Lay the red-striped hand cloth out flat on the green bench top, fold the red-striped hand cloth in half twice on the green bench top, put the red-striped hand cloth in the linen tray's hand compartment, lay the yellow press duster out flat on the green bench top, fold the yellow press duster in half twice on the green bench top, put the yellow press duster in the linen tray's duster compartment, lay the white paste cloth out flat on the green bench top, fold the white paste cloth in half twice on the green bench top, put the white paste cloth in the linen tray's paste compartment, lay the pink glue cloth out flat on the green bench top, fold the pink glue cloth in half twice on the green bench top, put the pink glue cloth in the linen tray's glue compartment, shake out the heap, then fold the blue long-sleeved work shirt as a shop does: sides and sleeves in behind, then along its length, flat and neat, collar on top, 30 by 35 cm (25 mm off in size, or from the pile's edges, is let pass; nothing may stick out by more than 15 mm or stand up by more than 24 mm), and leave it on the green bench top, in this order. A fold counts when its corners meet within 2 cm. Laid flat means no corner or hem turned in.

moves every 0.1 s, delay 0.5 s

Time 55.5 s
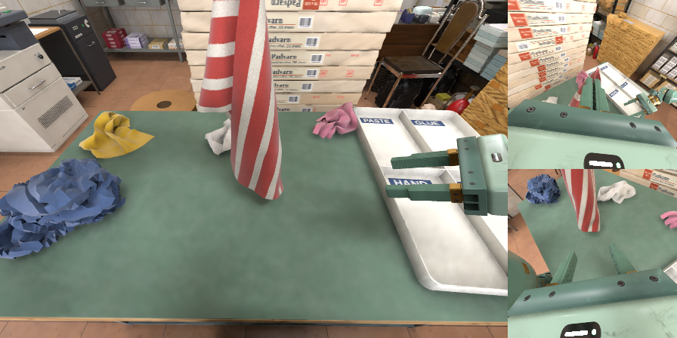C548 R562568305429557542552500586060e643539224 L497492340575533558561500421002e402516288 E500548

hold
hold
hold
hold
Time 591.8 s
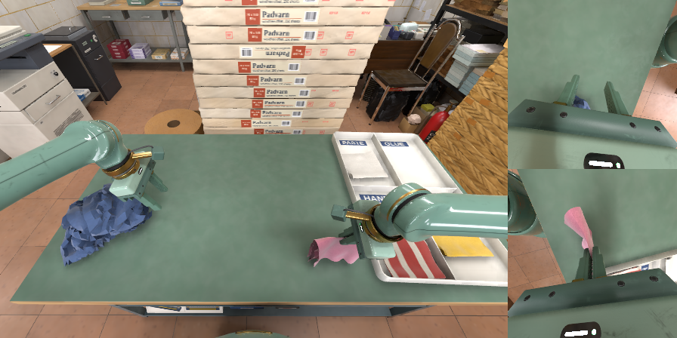C548 R560625304486597521501479598003e633551269 L443620331528596501497502400047e382567270 E500548

R508488532 L505499515505500499500
R512494534502501499500 L505499516505500500503
R514498535504501500500 L505500516505500500500
R515499534505501500500 L505500516505500500496
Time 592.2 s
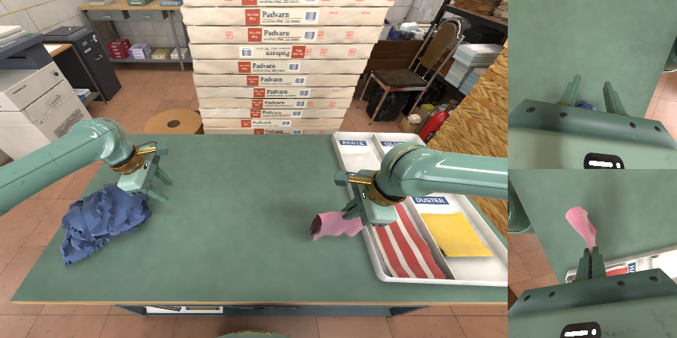C548 R563616318485598516501484599003e630545273 L445620338531595508497510400042e385570272 E500548

R515499534505501500500e495499507 L505499516505499500500
R514498535505501500500 L505498516505499500500
R514497535504501499500 L505499516505500500500
R515497534504502499500 L505499516505500500500
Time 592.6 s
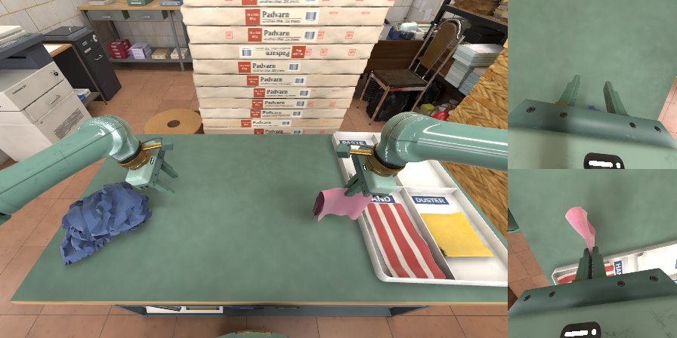C548 R566613331486598517502483599003e628544276 L447620344532594514497515401045e387571274 E500548

R515497534505501500500 L505499516505500500500
R514497531505501500500 L504499515505500500500
R509497520 L503499509
L501499503
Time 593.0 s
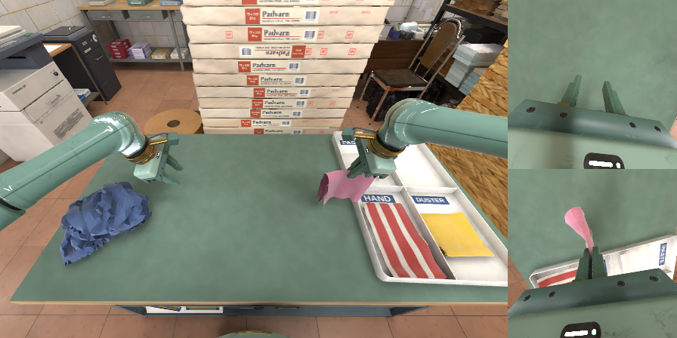C548 R572612346486596523503477597003e626543279 L449619351532593520498522403040e390573277 E500548

L499499500501500500500
hold
hold
hold
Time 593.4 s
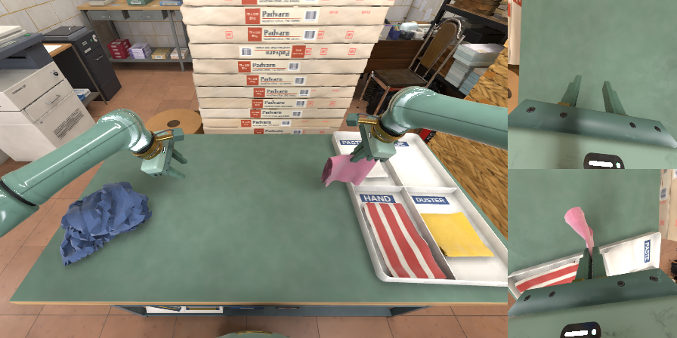C548 R578611360486595529504472596003e622545284 L452619357532591526498529404040e394574280 E500548

hold
hold
hold
hold
